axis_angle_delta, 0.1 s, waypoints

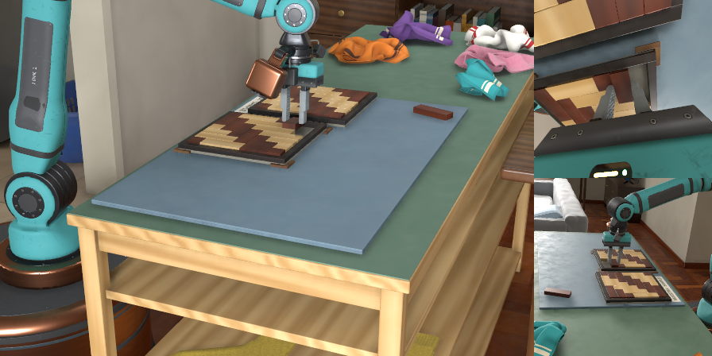R 684 -27 46, -2 -8 -100, 97 -24 0, 29. Camera 938 -1744 612, -17 91 -38, 98 18 -1

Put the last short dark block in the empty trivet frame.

position: -0.1 -0.1 -0.4; rotation: 0.97 -0.24 0.02 3.7; gripper: 0.0
